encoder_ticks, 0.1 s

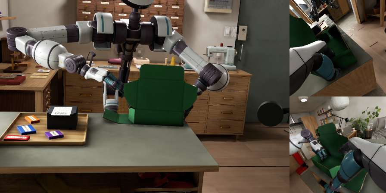R joints 84 81 -74 127 84 -12 45, 605 -184 997, 3 78 -63, 97 13 21, 119, tips 23 -16 151, 30 130 153, 6 134 153. L joints 81 32 -47 84 90 -88 -61, 749 101 883, 0 -1 -100, 20 98 -1, 3, tips 21 -49 151, 29 -72 153, 5 -74 153. Torso joints 435. Base. Camera 2173 -510 1361, -93 27 -24, 27 96 6
3005,2966,1209,3496,3002,1909,2562,119,23,-16,151,30,130,153,6,134,153,2973,2407,1511,3002,3071,1042,1349,3,21,-49,151,29,-72,153,5,-74,153,435,0,0,2048

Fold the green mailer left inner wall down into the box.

3006,2966,1208,3496,3002,1909,2562,119,22,-14,152,30,130,154,6,131,154,2973,2407,1510,3001,3069,1043,1349,0,25,-76,138,29,-55,147,6,-66,149,435,0,0,2048
